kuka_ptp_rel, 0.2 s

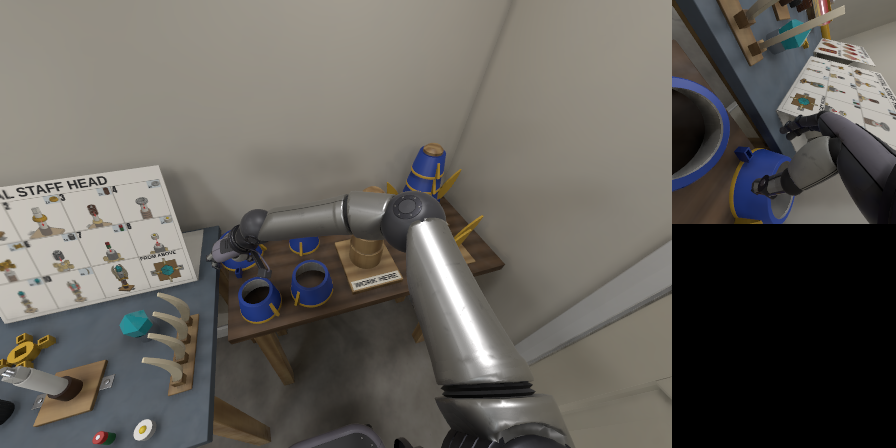R joints 101 12 64 81 -81 -27 -25, 558 131 99, 37 -3 -93, 9 100 0, 66, tips 13 2 105, 20 80 106, 5 81 105, -8 33 56. Torso joints 712. Base. Head -15 46. Camera 129 -22 626, 67 -18 -72, -26 -97 0

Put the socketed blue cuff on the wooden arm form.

PTP_REL {A1 -2.36, A2 -1.32, A3 0.00, A4 -2.72, A5 0.73, A6 0.68, A7 -2.47}
GRIP(47.3)
SET_thumb({thumb_x 0.1, thumb_y 7.1, thumb_z 0.2})
SET_index({index_x -0.1, index_y -7.5, index_z 0.4})
SET_middle({middle_x 0.0, middle_y -8.4, middle_z 0.0})
